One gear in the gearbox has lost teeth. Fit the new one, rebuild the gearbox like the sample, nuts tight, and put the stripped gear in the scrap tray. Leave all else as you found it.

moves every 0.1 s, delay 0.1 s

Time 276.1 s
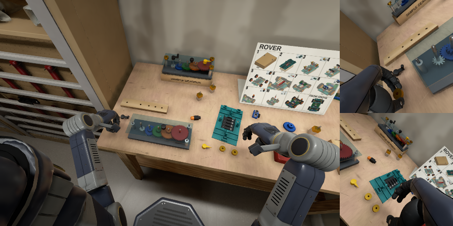C555 R571635311500600500495500600036t515521624i524572626m506572625r490540566l479539559e549632233 L434663343500600500482500402017t515469624i523437625m506436625r490457556l478458551e456632250 E512555

L500512500500504500500
L499507499
L500504499
hold
L500500498
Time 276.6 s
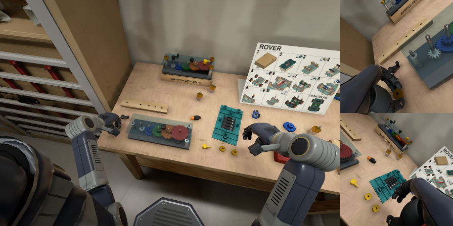C555 R571635311500600500495500600036t515521624i524572626m506572625r490540566l479539559e549632233 L434667344500600500478500402018t515470624i523437625m506436625r490457556l478458551e456632250 E512555

L500500498
L500500499
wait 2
Lt500494499i500502500m500503499
Lt500499500i500501500m500501500
Lt500501500i500499500m500499500
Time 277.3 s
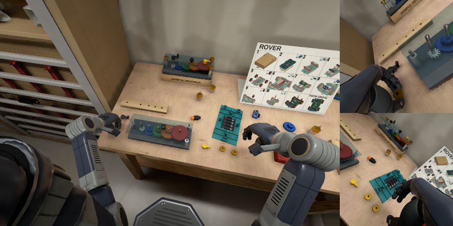C555 R571635311500600500495500600036t515521624i524572626m506572625r490540566l479539559e549632233 L434667343500600500479500402018t515469624i523437625m506436625r490457556l478458551e457632250 E512555

Lt500503500i500497500m500497500
Lt500504500i500496500m500496500
Lt500508500i500493500m500493500r500501502l500501501
Lt500510500m500495500r500502504l500501504
Lt500509500r500501503l500501503
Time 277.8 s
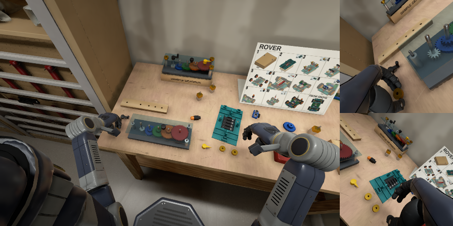C555 R571635311500600500495500600036t515521624i524572626m506572625r490540566l479539559e549632233 L434668343500600500479500402030t515475624i523431625m506430625r490458557l478459551e457632250 E512555

Lt500507500r500501506l501501505
L500500499i500499500l500500503
Lr500500504l500500503
Lt499500500r500500503l500501503
Lt500491499i500503500m500503499r500500501l501501502
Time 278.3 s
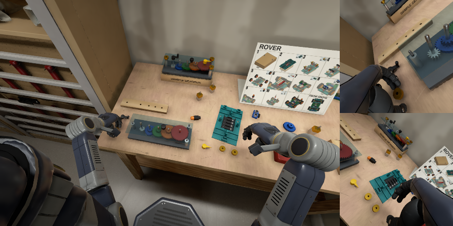C555 R571635311500600500495500600036t515521624i524572626m506572625r490540566l479539559e549632233 L434668343500600500479500402039t515482624i523428625m506428625r490459564l478460558e457632250 E512555

Lt501484497i500506499m500506498r500500498l501500498
Lt501481497i499508499m500508498
Lt500504501i500497500m500497501r500500502l500500501
Lt499511502m500494502r500500502l500500502
Lt499513502i501493501m500493502r500500502
